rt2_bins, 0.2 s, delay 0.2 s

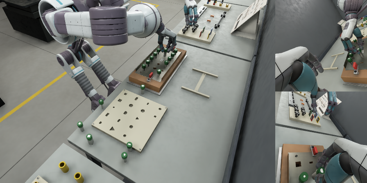R 495 214 948, 0 0 -100, 56 83 0, 13, tips 22 40 153, 34 74 155, 9 73 154. L 523 484 1029, 29 -29 -91, -64 65 -41, 50, tips 21 -23 154, 30 -93 154, 6 -93 154. Base. Camera 925 -699 1567, -41 57 -71, 82 58 0

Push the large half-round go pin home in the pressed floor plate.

0 128 128 126 128 128 128 255 128 128 128 128 128 128 128 128 128 128 128 128 128 128 128 149 128 128 128 128 128 128 128 128 128 128 128 128
